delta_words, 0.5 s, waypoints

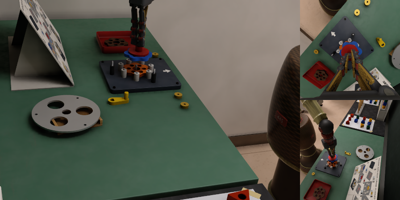R 14 549 1306, 1 100 0, -41 0 -91, 9. Camera 693, 4 51 86, 100 -9 0

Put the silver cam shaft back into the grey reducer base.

R left 4 down 19 away 12 tipaway 0 close 9
